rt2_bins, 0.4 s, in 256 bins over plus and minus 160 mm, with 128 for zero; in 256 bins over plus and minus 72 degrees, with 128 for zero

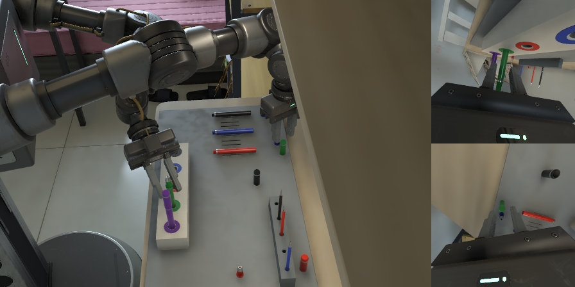R 701 -181 978, 0 0 -100, -95 -30 0, 32. L 406 -293 994, 20 -85 -49, 97 23 0, 28. Base. Camera 382 -942 1742, 14 70 -70, 97 -24 -4

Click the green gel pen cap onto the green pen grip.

0 129 129 128 128 128 129 181 128 128 128 128 128 128 191 128 128 128
